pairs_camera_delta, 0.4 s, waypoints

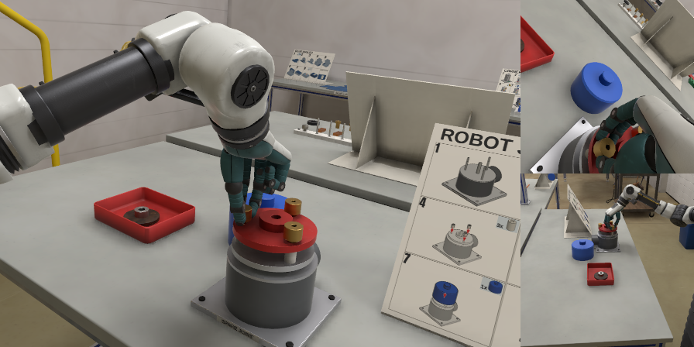R -25 51 570, -8 94 33, 34 -29 90, 14, tips 11 33 123, 25 61 124, 6 62 125, -10 42 56, -22 42 51. Base. Camera 387, 8 -94 -33

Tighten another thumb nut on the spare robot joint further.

position x=+2 y=-1 z=+0 rotation rx=-1.6 ry=+21.2 rz=+7.2 grip=-14 thumb thumb_x=+11 thumb_y=+36 thumb_z=-18 index index_x=-4 index_y=-15 index_z=-6 middle middle_x=-1 middle_y=-17 middle_z=-9 ring ring_x=+0 ring_y=+0 ring_z=+0 little little_x=+1 little_y=-1 little_z=+1 | base forward=+0 left=+0 turn_left=+0.0
